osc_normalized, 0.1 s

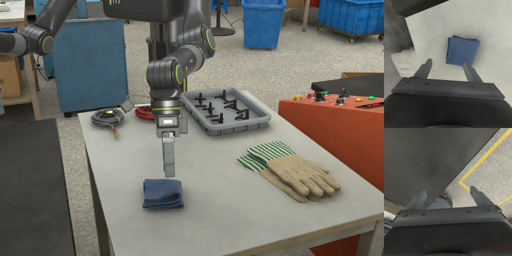R 641 -234 69, 0 0 -100, 0 -100 0, 110. L 737 458 86, 35 21 -91, -78 -48 -41, 78. Camera 1412 830 570, -81 -38 -45, -42 91 0

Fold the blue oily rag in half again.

[0.000, 0.000, 0.000, 0.000, 0.000, 0.000, -1.00, -0.041, -0.013, 0.075, 0.000, 0.000, 0.000, -1.00]
